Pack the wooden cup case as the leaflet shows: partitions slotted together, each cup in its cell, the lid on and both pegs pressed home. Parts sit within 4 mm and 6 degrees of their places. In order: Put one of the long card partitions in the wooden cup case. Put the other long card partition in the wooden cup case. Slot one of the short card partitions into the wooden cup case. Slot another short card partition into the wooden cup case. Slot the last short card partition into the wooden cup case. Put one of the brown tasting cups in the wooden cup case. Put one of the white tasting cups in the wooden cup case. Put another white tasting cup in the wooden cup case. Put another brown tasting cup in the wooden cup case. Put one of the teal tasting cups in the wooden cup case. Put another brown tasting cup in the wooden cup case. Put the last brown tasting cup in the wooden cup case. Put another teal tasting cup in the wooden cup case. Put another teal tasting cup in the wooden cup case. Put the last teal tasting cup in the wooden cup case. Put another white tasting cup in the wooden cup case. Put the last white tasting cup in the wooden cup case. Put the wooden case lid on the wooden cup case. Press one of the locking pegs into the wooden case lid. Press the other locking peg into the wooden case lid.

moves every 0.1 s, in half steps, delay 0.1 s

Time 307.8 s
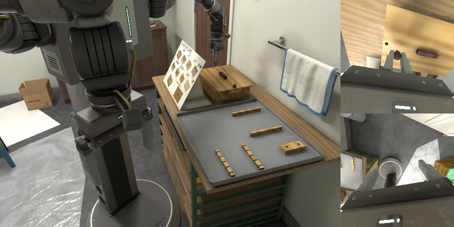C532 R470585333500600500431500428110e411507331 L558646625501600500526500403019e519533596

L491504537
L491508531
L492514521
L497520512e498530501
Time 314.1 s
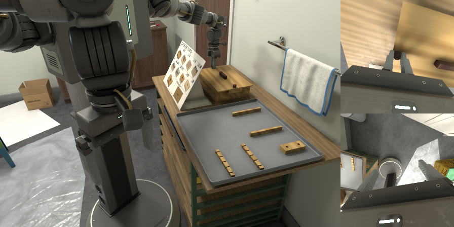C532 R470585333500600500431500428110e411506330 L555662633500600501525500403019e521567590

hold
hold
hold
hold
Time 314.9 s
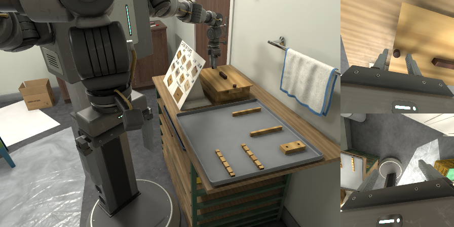C532 R470585333500600500431500428110e411506330 L555658633500600500526500403049e519567591

L500430494
L505422485500500500519
L509424471e465450525
L514430458500500500518e473444521
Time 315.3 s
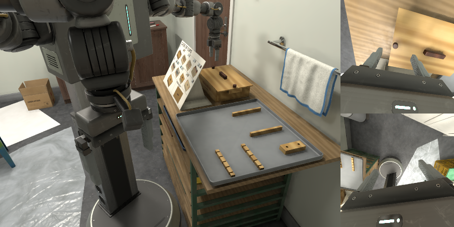C532 R470585333500600500431500428110e411506330 L556641630500600501525501403081e508557599

L516442453e481448515
L514452454498500499510e490454512
L510462459e493460508
L508468467498500501505e501466504
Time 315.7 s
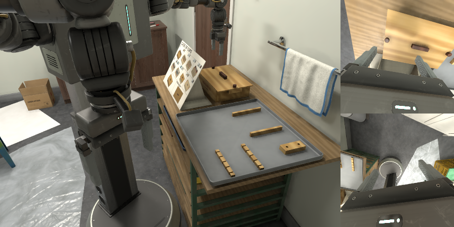C532 R470585333500600500431500428110e411506330 L559630621501600501525501403105e505549601

L507476477e502476501
L505482485e502482501
L502492492e501490498
L501498496e501496498
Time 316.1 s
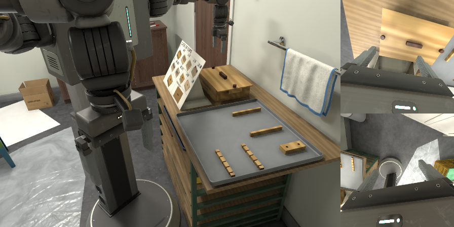C532 R470585333500600500431500427110e411507331 L560626617500600501525501403110e504543602

hold
hold
hold
hold
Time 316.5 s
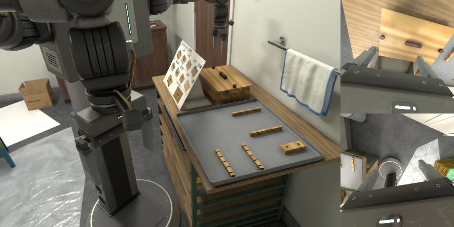C532 R470585333500600500431500428110e411506330 L560626617500600500525500403110e505542602

hold
hold
hold
hold
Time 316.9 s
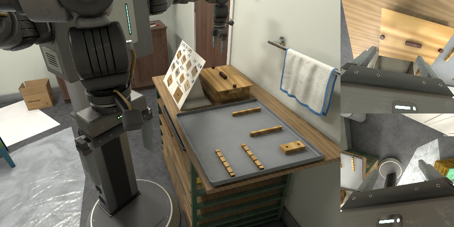C532 R470585333500600500431500428110e411506330 L560626617500600500525500403110e505542602

hold
hold
hold
hold
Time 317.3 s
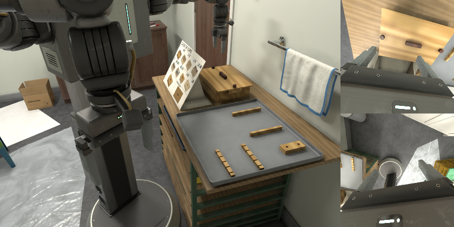C532 R470585333500600500431500428110e411506330 L560626617500600500525500403110e505542602

done
